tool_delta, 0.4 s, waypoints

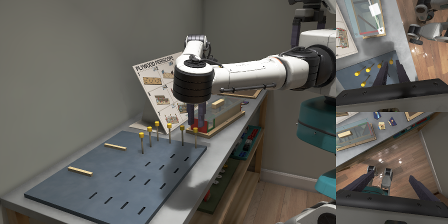R 553 187 1215, 0 100 0, 88 0 48, 128. L 87 373 938, 1 100 -1, 79 -1 -61, 29. Base. Camera 483, -1 34 94, 100 2 0

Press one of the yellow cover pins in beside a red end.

R500500500 L501498522496497500500 B500500500
